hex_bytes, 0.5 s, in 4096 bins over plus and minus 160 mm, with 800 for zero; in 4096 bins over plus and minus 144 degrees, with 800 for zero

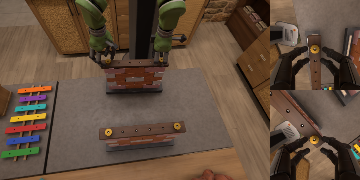R -126 513 439, 0 100 -1, -61 0 -79, 37, tips 18 -27 146, 18 26 147, -18 23 146, -18 -23 146. L 120 514 442, 0 100 0, -1 0 -100, 38, tips 19 27 147, 18 -28 147, -18 -23 146, -18 23 146. Base. Camera 782, 2 88 48, 100 -2 0

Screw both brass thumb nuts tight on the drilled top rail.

8678BF8008007FF48FB5C80080080080080080080080C8038008008008588B47FE8037FD514B768008008008008008008007F0804800810804800800800
